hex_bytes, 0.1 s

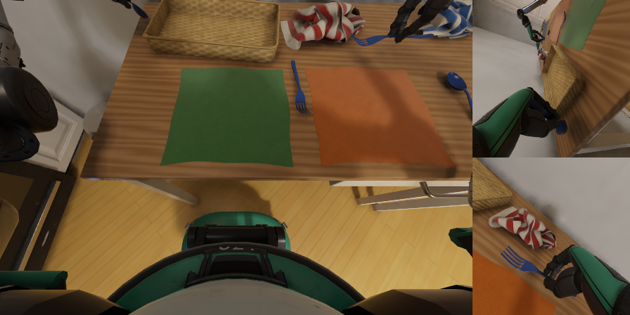R 379 232 404, 0 100 0, -2 0 100, 3, tips 15 37 124, 24 54 126, 6 56 125, -10 42 56, -22 42 51. L -295 232 539, 17 83 54, -99 15 9, 0, tips 15 -41 124, 24 -49 125, 6 -53 125, -10 -42 57, -22 -41 52. Base. Head 0 52. Camera 1136, 0 93 37, 100 0 0

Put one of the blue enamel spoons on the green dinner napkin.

800800800800800800FFF800800800800800800800800800800800800800800800800800800800800800FF2800800800800800800800800800800800800800800800800800800800800
